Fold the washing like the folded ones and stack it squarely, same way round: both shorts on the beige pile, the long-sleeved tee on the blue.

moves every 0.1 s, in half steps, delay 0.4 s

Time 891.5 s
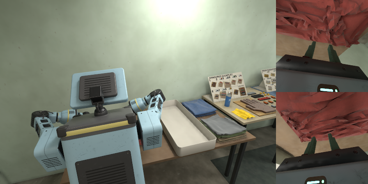C523 R449696503492595529404500472041e525612490 L375695502491596527404500472042e322613445

R430496450496496500500 L511496528495496498500
R432502450496496500500e422504499 L512502525492496497500e525500520
R431502452497496499503 L512504525492496497500
R431500452497494499500 L509500527493496499500
R432504448496494500500 L508502525493496499504
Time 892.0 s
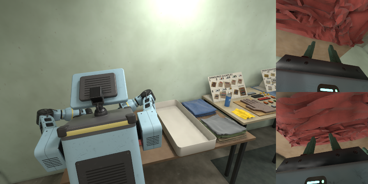C523 R431695490491596525405500469045e506614493 L377695509493598521405500468045e327614451

R431502452496496500500 L510498526494496496500
R433502456497496499500e428508482 L512500525492498497504
R432500454497496499500 L512502525493498499500
R437500456496496500506 L510500524495496498500
R463500472 L506502515
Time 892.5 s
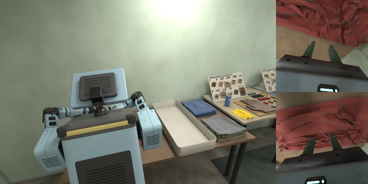C523 R413696477492597521406500465048e485616491 L380695516495599514407500464049e333615455

R487498490
R500500500500500500497 L502498499
hold
hold
hold
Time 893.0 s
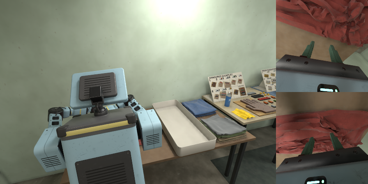C523 R400696469492598519407499462054e473618486 L382695521496599509407500462051e339617459

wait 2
B499502499
B498509497
B496518493
R495500498 B495524491
B495524491
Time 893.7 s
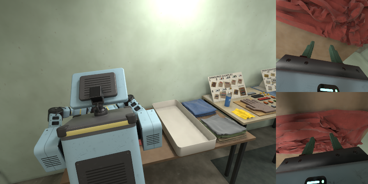C523 R400696469492598519407500462051e473618486 L383695521496599509407500462051e338617458

B496519493
B498510496
L505500502498500501500
hold
B499501500
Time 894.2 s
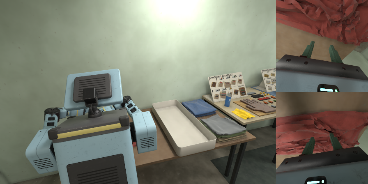C523 R392696466493598519406500465051e465618481 L376695518497599510406500465051e330617457

B499503499
B499504498
B499505498
B499506498
B499506498
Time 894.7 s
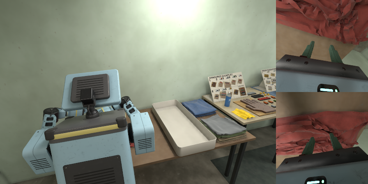C523 R392696465492598519406499465051e464618481 L376695518496600509406499465051e330617457

B498507497
B498508497
B498509497
B498509497
B498509496
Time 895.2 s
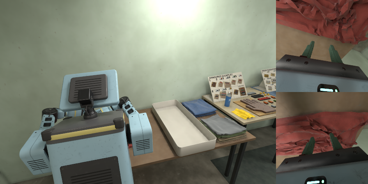C523 R389696465493598519406500466051e462618479 L374695518496600509406500466051e327617457

B498509496
B498510496
B498511496
B498511496
B497510496
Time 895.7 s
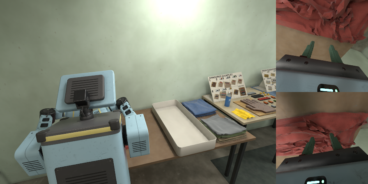C523 R386696463493598519406500467051e459618477 L371695516496600509406500467051e324617457

B497510496
B498511496
B498511496
B498510496
B498510497
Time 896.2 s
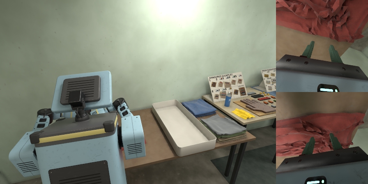C523 R382696462493598519405500469051e455618475 L368695515497600509405500469051e319617456

B498510497
B498509497
B498508496
B498508497
B498507497
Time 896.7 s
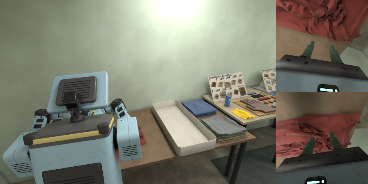C523 R378696461493598519405500470051e451618473 L364695514497600509405500470051e315617456

B498507498
B499506498
B499505498
B499504498
B499503499
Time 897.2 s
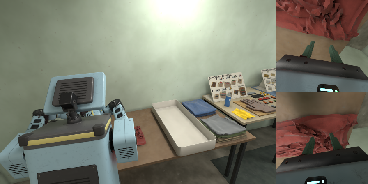C523 R374696460494598519404500471051e448618471 L362695513497600509404500471051e312617455

B500502499
hold
hold
hold
hold
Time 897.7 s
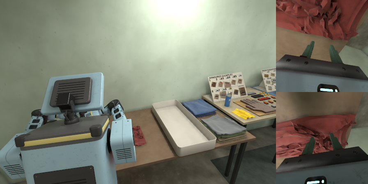C523 R373696459494598519404500472051e446618470 L360695513497600509404500472051e310617455

hold
hold
hold
hold
hold
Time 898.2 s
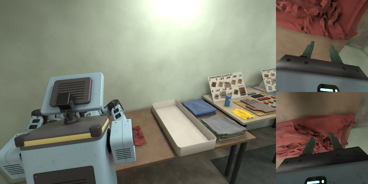C523 R373696459494598519404500472051e446618470 L360695513497600509404500472051e310617456

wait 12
R490504497501488502500 L495504498500514500500
R481508495501476504500 L487506494498528501500
R475510493504470505500 L483508494498534501500
R475508491504470505500 L485508495498536501500
R475508493502470506500 L485508495498536501500
R476508494502470506500 L485508495498534501500
R478508494504470505500 L485508495499534503500
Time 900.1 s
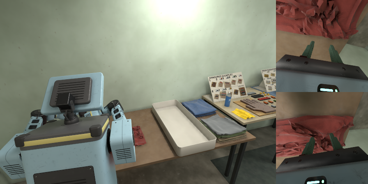C523 R370697459490598519408498461051e445620470 L358696512498600509401499484051e308618455

R477508492504470505500e493500499 L483508494499534503500e491498495
R477508492502470506500 L483506494498534501500
R477508492502470506500 L483506494498534501500
R478508489502470506500 L484510493496534501500
R477506490502470506500 L484508493496534501500
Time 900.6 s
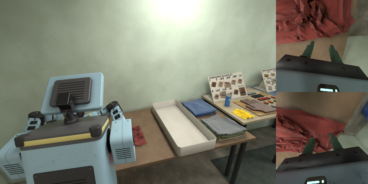C523 R364699456480596518423496437051e444621469 L354698511499600508402498517051e305619453

R477506490504470505500 L483506494498534501500
R477506490504470505500 L482506492498534501500
R477506490502470506500 L483508494498534501500
R477508492502470506500e492502497 L483508494498534501500e491498495
R477508492502470506500 L483510494499534503500
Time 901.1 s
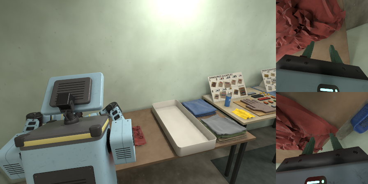C523 R357701454471595513444495418051e442623469 L349700509500600505412498548051e301621451

R477508492504472505500 L483508494499534503500
R478508489504472505500 L483510494498534501500
R478506489502470506500 L483506494498534501500
R477506492502470506500 L483508494498534501500
R477508492502470506500 L483508494498534501500
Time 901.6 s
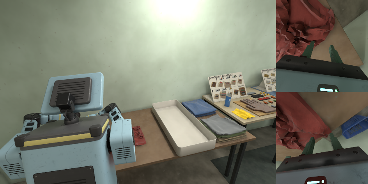C523 R351703452464593507469495405051e440625468 L345702508501600504432497573051e299621449

R479510491504470505500 L483508494498534501500
R478510489504470505504 L483506496499534503504
R478508487502470506500 L483506496499534503500e497496497
R481510490501472504497 L485508495498530501497
R489518494501482502500 L490518497498520501500
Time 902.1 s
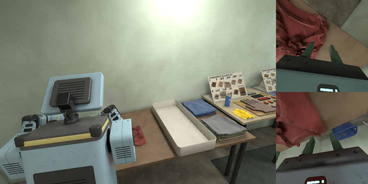C523 R345705449459591499497497400051e438628467 L340704506501600502458499591051e296623447

R497528497 L497530497
R500532500e494512496 L499534498
R498532501 L498534501
R496532501 L497536499
R498532501 L499536498
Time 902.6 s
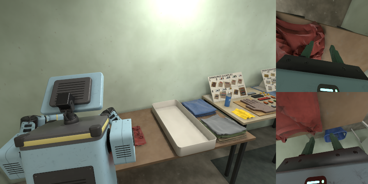C523 R341709447457590491519499402052e436633465 L336708505500600500482500598055e296625447

R498532501e501532493 L500534500
R500530500e506542493 L500532500
R501518502 L500520500
hold
hold
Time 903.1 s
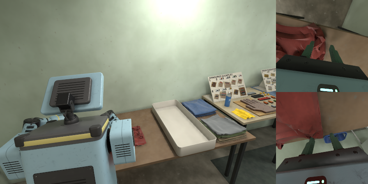C523 R340718447457590491519499402052e434639463 L336717505500600500482500598052e297630448

hold
R500500500500500500494 L499500498500500500494
R499500503500500500487 L499500498500500500487
L499500496
R499500503500500500494 L500500496500500500494
